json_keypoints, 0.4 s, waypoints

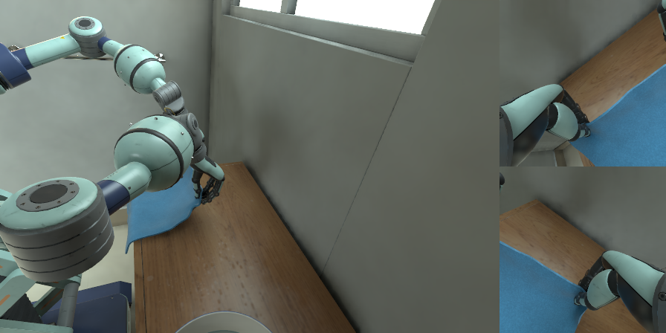R 602 -82 90, -24 0 -97, 97 0 -24, 0, tips 16 38 125, 21 53 126, 6 52 126, -13 47 122. L 602 130 88, -24 1 -97, -97 3 24, 0, tips 15 -41 125, 21 -52 126, 3 -48 126, -12 -47 122. Camera 473 -627 548, 37 76 -53, 92 -37 11
{"right": {"points": [630.9, -81.6, 206.8, 592.4, -81.6, 92.8, 611.8, -81.6, 87.9], "thumb": [16.0, 38.0, 125.1], "index": [21.1, 52.7, 126.2], "middle": [6.3, 52.3, 126.2], "ring": [-12.7, 46.8, 121.9]}, "left": {"points": [631.0, 128.3, 204.6, 592.6, 130.2, 90.5, 612.0, 129.6, 85.7], "thumb": [15.4, -41.4, 124.8], "index": [21.1, -51.6, 126.0], "middle": [3.3, -48.4, 126.1], "ring": [-12.4, -47.2, 121.9]}}

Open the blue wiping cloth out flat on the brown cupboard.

{"right": {"points": [674.4, -81.9, 176.7, 636.0, -81.6, 62.6, 655.4, -81.6, 57.8], "thumb": [20.4, 79.6, 101.6], "index": [18.7, 27.5, 113.5], "middle": [4.9, 38.2, 118.3]}, "left": {"points": [677.0, 128.7, 173.5, 636.5, 130.4, 60.1, 655.8, 129.8, 54.9], "thumb": [21.0, -80.9, 101.8], "index": [19.0, -28.0, 113.8], "middle": [5.4, -34.5, 118.6], "ring": [-12.4, -47.1, 121.9]}}
